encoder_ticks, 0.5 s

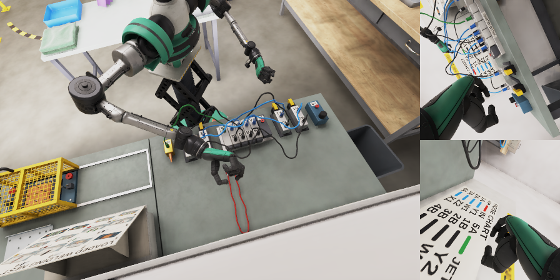R joints 39 104 -56 110 -23 -20 41, 514 -562 349, 66 -72 -22, 74 68 0, 11, tips 18 28 106, 17 65 108, 6 43 74, -10 40 66, -21 39 60. L joints 9 50 -42 108 -41 -1 2, 498 125 129, 97 -4 -24, 4 100 0, 10, tips 18 -29 107, 17 -65 108, 6 -44 74, -10 -40 66, -21 -39 59. Torso joints 368. Base. Camera 567 -722 992, -26 38 -89, 91 40 -9
2491,3233,1407,3295,1783,1819,2514,11,18,28,106,17,65,108,6,43,74,-10,40,66,-21,39,60,2154,2620,1566,3282,1576,2032,2075,10,18,-29,107,17,-65,108,6,-44,74,-10,-40,66,-21,-39,59,368,0,0,2048

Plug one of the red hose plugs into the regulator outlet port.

2492,3235,1405,3297,1781,1819,2517,11,18,28,106,17,65,108,6,43,73,-10,40,66,-21,39,59,2152,2621,1568,3283,1576,2033,2074,9,18,-29,107,18,-65,108,6,-44,73,-10,-40,66,-21,-39,59,368,19,-23,2072
